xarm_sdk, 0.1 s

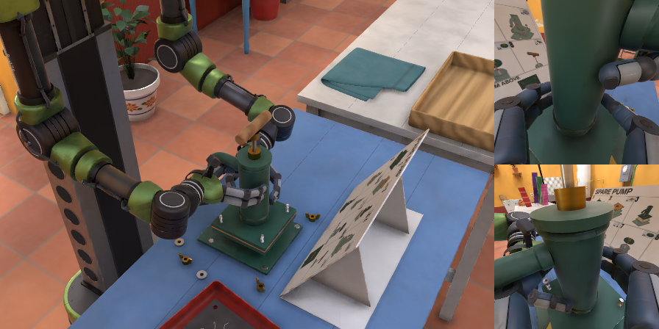R 452 -8 951, 48 84 -26, 87 -50 1, 66, tips 0 -42 145, 12 42 147, -12 41 147. L 452 5 891, 53 -81 -26, -84 -55 0, 67, tips 0 43 145, 12 -42 147, -12 -41 147. Base. Camera 928 -741 1737, -42 64 -64, 84 54 -1
right.set_servo_cartesian([451.7, -8.3, 950.9, 178.0, -74.8, 62.2])
right.set_gripper_position(445)
right.move_thumb(0.0, -41.6, 145.2)
right.move_index(11.5, 41.6, 146.9)
right.move_middle(-11.5, 41.3, 146.7)
left.set_servo_cartesian([451.9, 4.9, 890.8, -179.4, -75.1, -57.5])
left.set_gripper_position(449)
left.move_thumb(0.0, 42.6, 145.0)
left.move_index(11.5, -41.6, 146.8)
left.move_middle(-11.5, -40.6, 146.8)
base.move(0.0, 0.0, 0.0)

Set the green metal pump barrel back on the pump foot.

right.set_servo_cartesian([447.9, -12.3, 946.3, 179.7, -74.4, 60.6])
right.set_gripper_position(476)
right.move_thumb(0.0, -44.6, 145.2)
right.move_index(11.5, 44.6, 146.9)
right.move_middle(-11.5, 44.3, 146.7)
left.set_servo_cartesian([448.1, 8.7, 892.2, -180.0, -74.9, -56.9])
left.set_gripper_position(483)
left.move_thumb(0.0, 45.6, 145.0)
left.move_index(11.5, -45.6, 146.8)
left.move_middle(-11.5, -44.6, 146.8)
base.move(0.0, -0.1, 0.0)
